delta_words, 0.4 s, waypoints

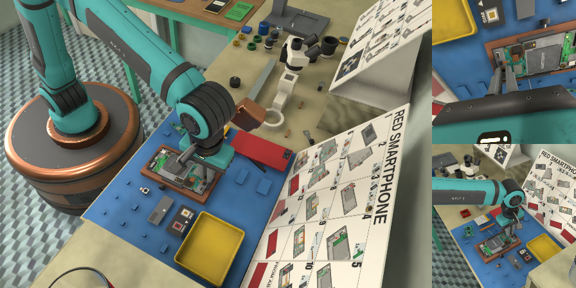R -10 601 363, 0 100 0, -89 0 46, 9. Camera 639, 2 80 61, 100 -2 0

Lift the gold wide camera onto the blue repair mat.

R left 1 up 4 away 1 tipaway 0 close 3
